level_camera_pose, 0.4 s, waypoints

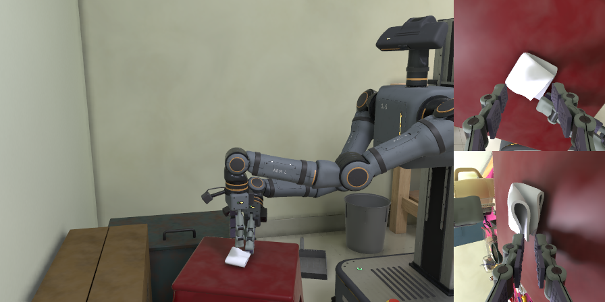R 60 548 1149, -13 55 -83, 8 84 54, 12. L 19 492 1100, -2 100 4, -23 -4 97, 54. Camera 1007, 0 21 98, 100 2 0
R515637537487555417508584554012 L505623525498600504477496597054

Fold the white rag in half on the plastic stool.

R515635545493555416504584554024 L505622526500600500483500599054
